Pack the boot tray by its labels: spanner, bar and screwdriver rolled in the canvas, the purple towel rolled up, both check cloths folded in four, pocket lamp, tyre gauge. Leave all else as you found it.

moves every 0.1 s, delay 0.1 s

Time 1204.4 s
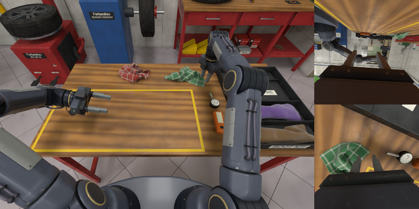C552 R565642403500600500543500410033e562575325 L449621343597524501499500600060e399555285 E500552

R500516502
R499516501
R500515501
R501513500500500500503
R500510499
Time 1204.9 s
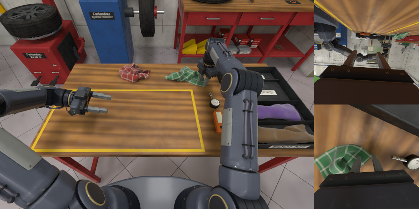C552 R565651405500600500543500410033e562579327 L449621343597524501499500600060e399555285 E500552

R500506499500500500496
hold
R500501499500500500494
hold
hold
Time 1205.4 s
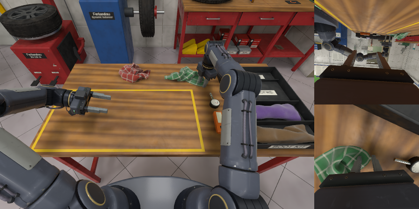C552 R565654405500600500543500410031e562580328 L449621343597524501499500600060e399555285 E500552

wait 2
R500501500500500500496
R500501501500500500490
R500502501500500500496
R499502500500500500497
R499502501
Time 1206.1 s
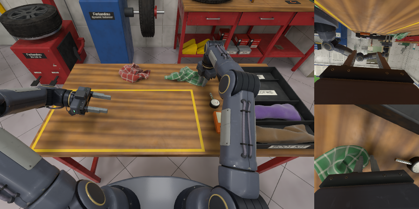C552 R565654406500600500543500410021e562581328 L449621343597524501499500600060e399555285 E500552

R499501501500500500493
R499501501
R499501501500500501490
R499501501
R500502501500500500497
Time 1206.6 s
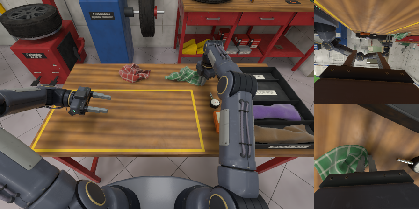C552 R565654407500600500543500410011e561583329 L449621343597524501499500600060e399555285 E500552

R499502501
R499501500500500500497
R499501501
hold
R500501500
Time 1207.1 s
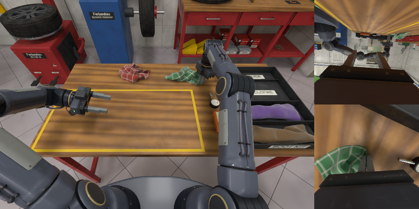C552 R564654408500600500543500409002e561585330 L449621343597524501499500600060e399555285 E500552

R500501500
hold
hold
hold
R497494498502501501500
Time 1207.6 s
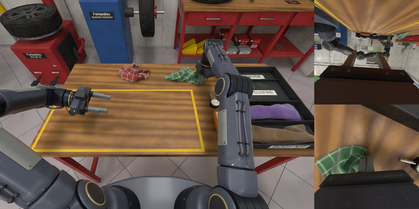C552 R564654409500600500542500409002e561586330 L449621343597524501499500600060e399555285 E500552

R495486496503502501500
R492475494505503502500
R491470493507503503500
R490467493508504503500
R490467493507504503500
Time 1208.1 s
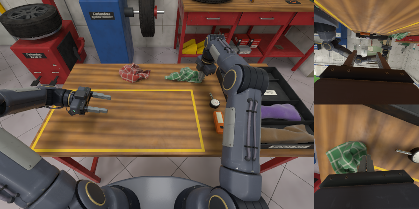C552 R561645407497600508539508408002e561573324 L449621343597524500499500600060e399555284 E500552

R489469491505503504500
R489471489504503506500
R489471488503503506500
R488470488502503507500
R488470487501503507500
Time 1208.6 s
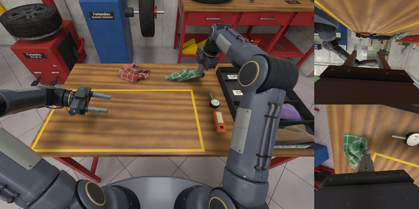C552 R554626401488598518531521407002e563558314 L449621343597524500499500600060e399555285 E500552

R489470487501503507500
R487470487501503507500
R487470487501503507500
R486470487501503507500
R486471486502503507500
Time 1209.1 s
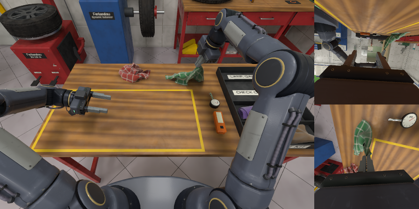C552 R547612396478595521523526406002e565550305 L449621343597524500499500600060e399555285 E500552

R486472486502503507500
R487471487501502507500
R487471487501502507500
R487471486502503507500
R487471484502503508500
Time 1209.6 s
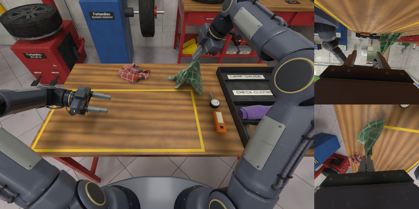C552 R539595388466590526513532406002e567544296 L449621343597524500499500600060e399555285 E500552

R488472484501503507500
R487473483498502507500
R486474482495500508500
R487475481494500508500
R486474479494500508500
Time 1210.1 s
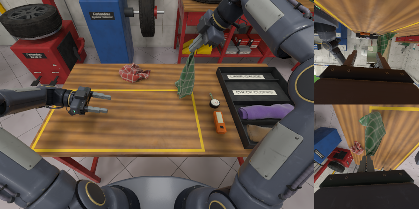C552 R531580379454586524505530405002e568540288 L449621343597524501499500600060e399555285 E500552

R486475479494500508500
R485475479493500508500
R484475478493499508500
R484474478493499508500
R486475478493500508500
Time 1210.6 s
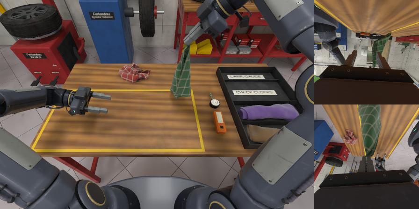C552 R524567369443581515502519402002e569538285 L449621343597524501499500600060e399555285 E500552

R486474478493500509500
R486474477493500509500
R486476479494500508500
R487477481494500507500
R489479482495499506500
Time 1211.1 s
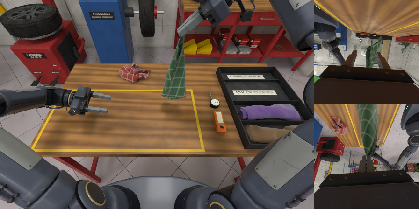C552 R515552356430571504500506400002e569537281 L449621343597524501499500600060e399555285 E500552

R492485486496499505500
R496490490497500503500
R498495494
R500498497500500501500
hold
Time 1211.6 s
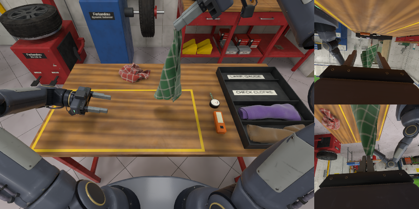C552 R511546351426567500500500400002e569537280 L449621343597524501499500600060e399555285 E500552

hold
hold
hold
hold
hold
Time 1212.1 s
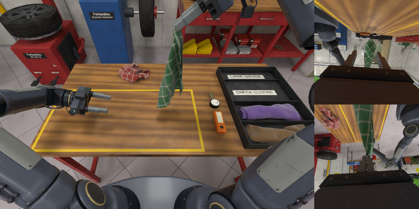C552 R512546351426567500500500400002e569536280 L449621343597524501499500600060e399555285 E500552

hold
hold
hold
hold
hold
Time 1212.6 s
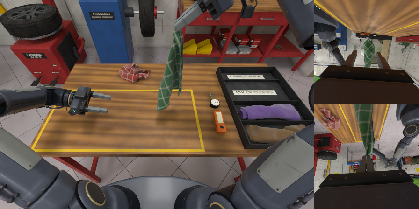C552 R512546351426567500500500400002e569536280 L449621343597524501499500600060e399555285 E500552

hold
hold
hold
hold
hold
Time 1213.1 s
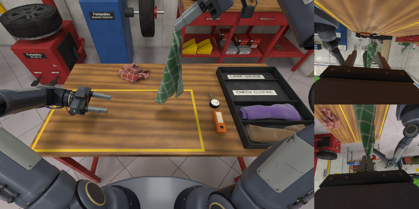C552 R512546351426567500500500400002e569536280 L449621343597524501499500600060e399555285 E500552

hold
hold
hold
hold
hold
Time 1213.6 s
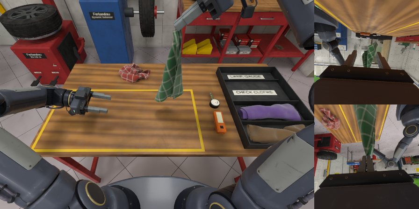C552 R512546351426567500500500400002e569536280 L449621343597524501499500600060e399555285 E500552

hold
hold
hold
hold
hold
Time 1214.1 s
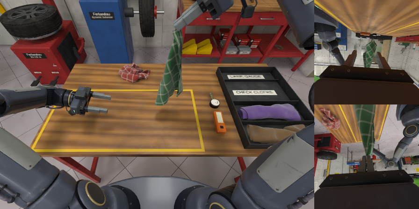C552 R512546351426567500500500400002e569536280 L449621343597524501499500600060e399555285 E500552

hold
hold
hold
hold
hold
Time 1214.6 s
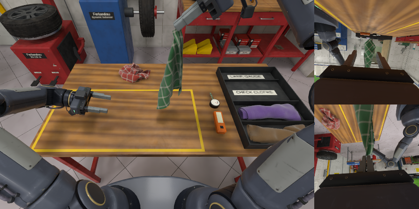C552 R512546351426567500500500400002e569536280 L449621343597524501499500600060e399555285 E500552

hold
hold
hold
hold
hold
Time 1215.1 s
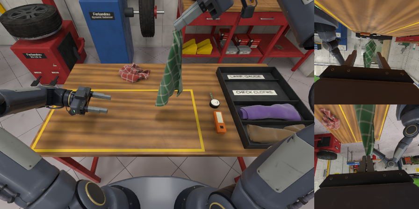C552 R512546351426567500500500400002e569536280 L449621343597524501499500600060e399555285 E500552

hold
hold
hold
hold
hold
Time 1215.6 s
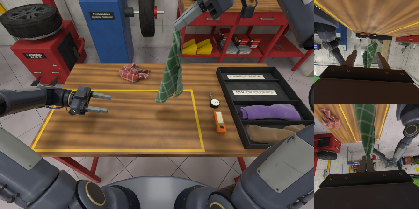C552 R512546351426567500500500400002e569536280 L449621343597524501499500600060e399555285 E500552

hold
hold
hold
hold
hold
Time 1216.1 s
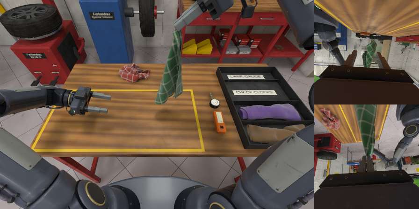C552 R512546351426567500500500400002e569536280 L449621343597524501499500600060e399555285 E500552

hold
hold
hold
hold
hold
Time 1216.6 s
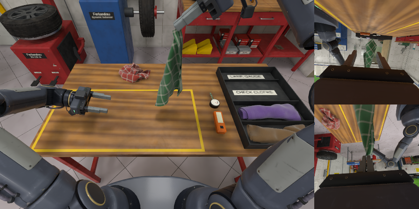C552 R512546351426567500500500400002e569536280 L449621343597524501499500600060e399555285 E500552

hold
hold
hold
hold
hold
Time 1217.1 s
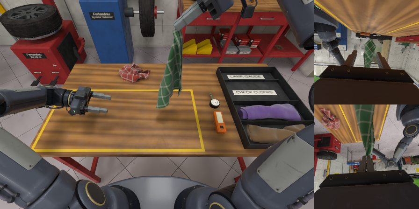C552 R512546351426567500500500400002e569536280 L449621343597524501499500600060e399555285 E500552

hold
hold
hold
hold
hold
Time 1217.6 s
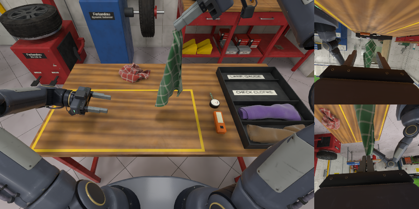C552 R512546351426567500500500400002e569536280 L449621343597524501499500600060e399555285 E500552

hold
hold
hold
hold
hold
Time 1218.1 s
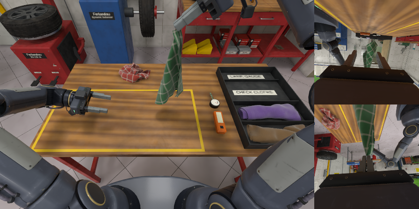C552 R512546351426567500500500400002e569536280 L449621343597524501499500600060e399555285 E500552

hold
hold
hold
hold
hold
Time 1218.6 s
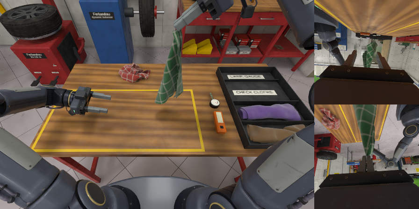C552 R512546351426567500500500400002e569536280 L449621343597524501499500600060e399555285 E500552

hold
hold
hold
hold
hold
hold
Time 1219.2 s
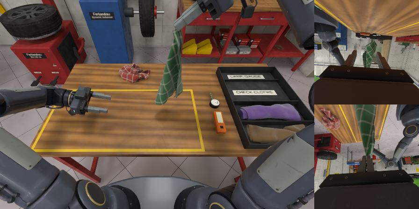C552 R512546351426567500500500400002e569536280 L449621343597524501499500600060e399555285 E500552

hold
hold
hold
hold
hold
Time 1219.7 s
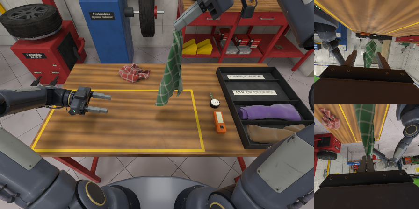C552 R512546351426567500500500400002e569536280 L449621343597524501499500600060e399555285 E500552

hold
hold
hold
hold
hold
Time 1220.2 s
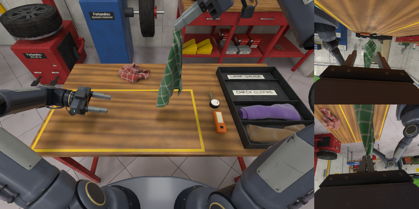C552 R512546351426567500500500400002e569536280 L449621343597524501499500600060e399555285 E500552

hold
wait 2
R500501501500502500500 L503499499500499500500
R500503503500505500500 L507500499500497499503
R501504505500508500500 L510500500501496498500
R502505506500509500500 L512500501501495498500
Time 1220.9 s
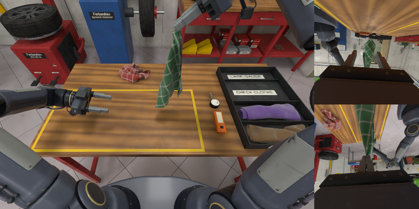C552 R511547352426567502497500400002e570536279 L450622343597523502497500600060e399554284 E500552

R501506507500510500500 L513501501500495498495
R501506507500510500500 L513501502500495498500
R501506507500510500500 L514501502501495498500
R501506507500510500500 L514500502501495498500
R502506507501510500500 L514500502501495498500
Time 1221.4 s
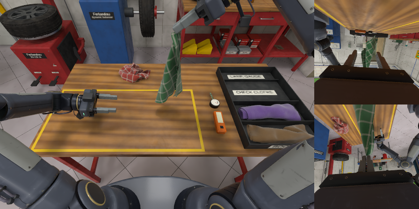C552 R512551357427567516478499402002e571535274 L457622344597519512488499599058e399554284 E500552

R502506507501510500500 L514501502501495498500
R501506506500510500500 L513501502501495498500
R501506506500510500500 L513501502500495498497
R501505506500510500500 L513501502500495498507
R502506507500510500500 L514501502501495498500
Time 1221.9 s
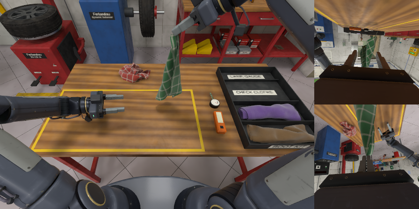C552 R512555361432567529461500408002e572534270 L464623346597515521479499598058e400554284 E500552

R502506507500510500500 L514500501501495498500
R502506507501510500500 L513500501501495498500
R502506507501510500500 L513500501501495498500
R501506507500510500500 L513500502500495498500
R501506507500510500500 L513500502500495498500
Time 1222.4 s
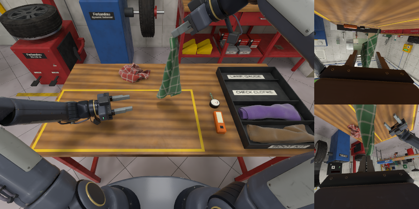C552 R513558366439567542444500417002e572534267 L472624348595511531469499595055e399555286 E500552

R501506507500510500500 L513501501501495498497
R502505506500510500500 L513501501501495498500
R502505506500510500500 L513500501501495498496
R501506507501510500500 L513500501501495498506
R501506507500510500500 L512500501500495498500
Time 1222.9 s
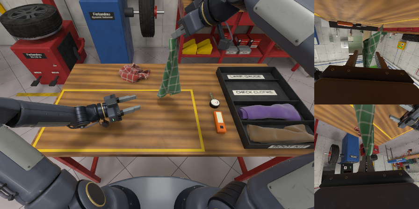C552 R513562370448567552429500429002e571533266 L479624349592507539461499592051e399557288 E500552

R501505506500509500500 L511500501500495498500
R502505504500507500500 L510501501500496498500
R502503503501505500500 L508501500500497499500
R502502502500504500500 L505500500
R501500500500503500500 L502499499501499500500
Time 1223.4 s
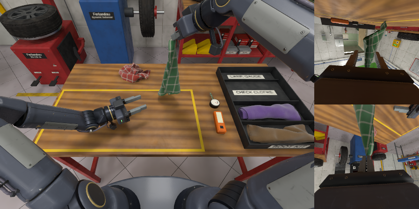C552 R514565373455567559420500440002e570533266 L484625350589504546454501589051e399559292 E500552

hold
hold
R501500499
hold
hold
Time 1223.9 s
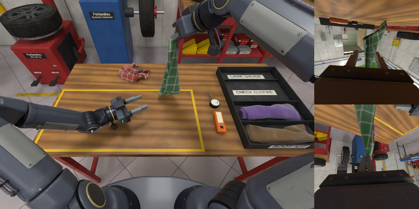C552 R514565374457567561418500443002e570533266 L485625350588503548452500588051e399560292 E500552

hold
hold
hold
hold
hold
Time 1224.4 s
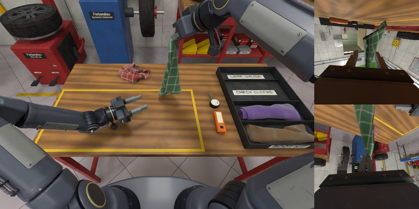C552 R514565374457567561418500443002e570533266 L485625350588504548452500588051e399560292 E500552

hold
hold
hold
hold
hold
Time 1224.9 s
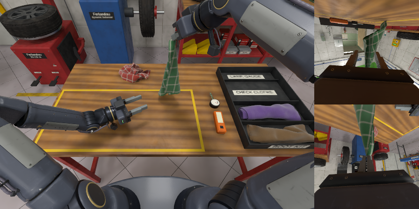C552 R514565374457567561418500443002e570533266 L485625350588504548452500588051e399560292 E500552

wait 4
L505499502500502499497
L509498505501505498494
L513498508501508497500
L516498510501509496494
L517498510502510495500
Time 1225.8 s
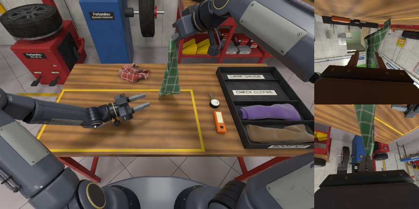C552 R514565374457567561418500443002e570533266 L489625353592500540460501592041e399563296 E500552

L517497510502511495497
L516496510501510496500
L517496510501510496500
L517496509502508497500
L517497508501505498497
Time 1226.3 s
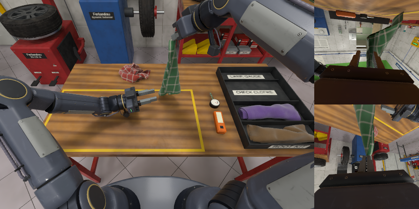C552 R514565374457567561418500443002e570533266 L498623359597491521479501598038e403571307 E500552

L519497505
L520498504
L518498503
L516498502
L513498501
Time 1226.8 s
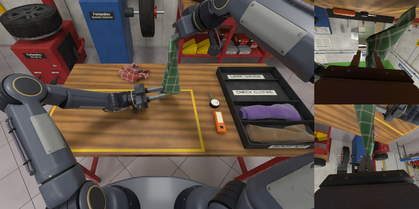C552 R514565374457567561418500443002e570533266 L508622362598490518482500598035e408575314 E500552

L508498501
L504498500
L501499499
hold
hold
L500499499500500500465
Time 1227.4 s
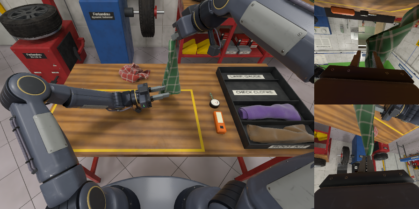C552 R514565374457567561418500443002e570533266 L511622363598490518482500598035e410575315 E500552

hold
hold
hold
hold
hold
hold
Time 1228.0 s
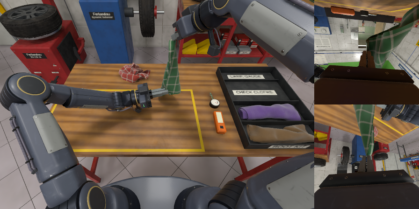C552 R514565374457567561418500443002e570533266 L511622363598490518482501598002e410575315 E500552

hold
R502499499499500501500 L498498499500500501500
R504499498498499503500 L494497498500500503500
R507499497496499505500 L491495497500500505500
R508499497495499506500 L489493496500500507500
R509499497495499507500 L488493496500500508500
